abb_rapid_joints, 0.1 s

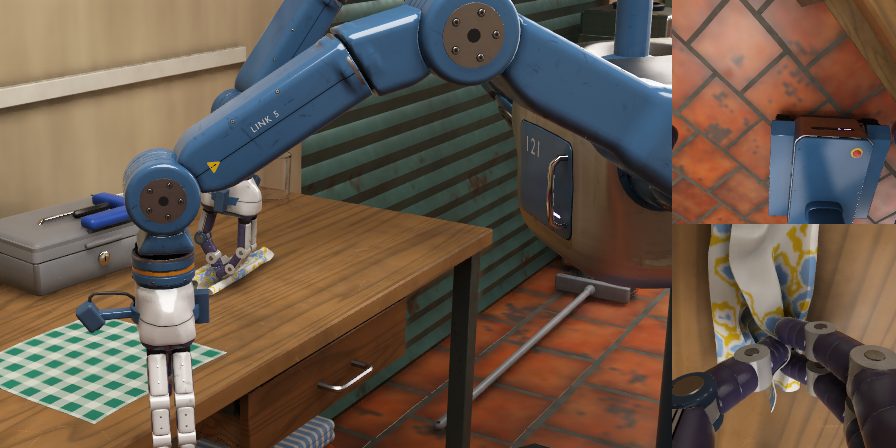R joints 141 20 107 -39 -29 -128, 539 -331 33, 12 -8 -99, -85 51 -15, 0, tips 0 -5 146, 12 3 147, -12 4 147. L joints 125 0 66 0 -57 90, 660 225 70, 0 0 -100, 0 -100 0, 126, tips 0 75 145, 12 -74 147, -12 -74 147. Torso joints 616. Camera 717 1201 567, -21 -93 -29, -98 22 1
T_ROB_R: MoveAbsJ [141.3,19.6,106.9,-39.2,-28.9,-128.5], vmax, fine, tool0;
T_ROB_R: g_MoveTo 0.0;
T_ROB_R: Set_thumb [0.0,-5.3,146.0];
T_ROB_R: Set_index [11.5,2.9,146.9];
T_ROB_R: Set_middle [-11.5,3.8,147.3];
T_ROB_L: MoveAbsJ [124.7,0.0,66.1,-0.1,-57.5,90.1], vmax, fine, tool0;
T_ROB_L: g_MoveTo 126.1;
T_ROB_L: Set_thumb [0.0,75.2,145.4];
T_ROB_L: Set_index [11.5,-74.1,146.5];
T_ROB_L: Set_middle [-11.5,-74.1,146.5];
Set_torso [615.5];

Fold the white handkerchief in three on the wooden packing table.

T_ROB_R: MoveAbsJ [141.6,19.5,104.2,-32.1,-33.6,-135.0], vmax, fine, tool0;
T_ROB_R: Set_thumb [0.0,5.7,140.8];
T_ROB_R: Set_index [11.5,-4.9,143.5];
T_ROB_R: Set_middle [-11.5,-5.2,142.9];
T_ROB_L: MoveAbsJ [124.6,0.0,66.0,-0.1,-57.5,90.1], vmax, fine, tool0;
